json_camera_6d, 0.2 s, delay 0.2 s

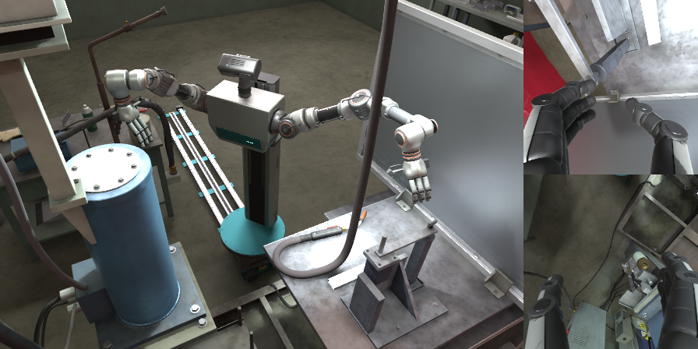R -505 -148 1529, 0 76 65, 88 31 -36, 126, tips 0 -75 145, 23 74 147, 0 74 147, -23 74 147. L 572 76 1442, 27 90 33, 4 -36 93, 40, tips 0 30 145, 23 -28 146, 0 -28 146, -23 -28 146. Base. Camera 1528, 0 -76 -65
{"right": {"position": [-0.505, -0.148, 1.529], "rotation": [0.469, -0.572, 0.673, 0.883, 0.306, -0.356], "gripper": 0.126, "thumb": [0.000, -0.075, 0.145], "index": [0.023, 0.074, 0.147], "middle": [0.000, 0.074, 0.147], "ring": [-0.023, 0.074, 0.147]}, "left": {"position": [0.572, 0.076, 1.442], "rotation": [-0.961, 0.239, 0.136, 0.043, -0.356, 0.934], "gripper": 0.040, "thumb": [0.000, 0.030, 0.145], "index": [0.023, -0.028, 0.146], "middle": [0.000, -0.028, 0.146], "ring": [-0.023, -0.028, 0.146]}, "base": [0.000, 0.000, 0.000]}

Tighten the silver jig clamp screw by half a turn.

{"right": {"position": [-0.505, -0.148, 1.529], "rotation": [0.469, -0.572, 0.673, 0.883, 0.305, -0.357], "gripper": 0.126, "thumb": [0.000, -0.075, 0.145], "index": [0.023, 0.074, 0.147], "middle": [0.000, 0.074, 0.147], "ring": [-0.023, 0.074, 0.147]}, "left": {"position": [0.593, 0.105, 1.406], "rotation": [-0.898, 0.370, -0.238, -0.325, -0.193, 0.926], "gripper": 0.040, "thumb": [0.000, 0.029, 0.144], "index": [0.023, -0.028, 0.147], "middle": [0.000, -0.028, 0.147], "ring": [-0.023, -0.028, 0.147]}, "base": [0.000, 0.000, 0.000]}
